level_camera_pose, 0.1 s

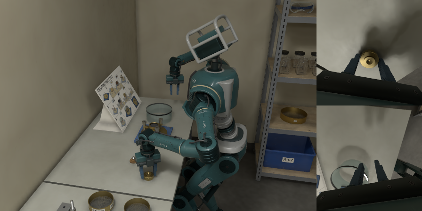R 99 858 1905, 0 100 -1, 100 0 9, 30. L -54 969 1213, 1 100 0, 96 -1 30, 51. Base. Camera 989, 0 45 89, 100 1 0
R525715726500600499600500509030 L487742553501600500596499530051 B500500500

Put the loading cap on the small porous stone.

L487742553501600500596499530039
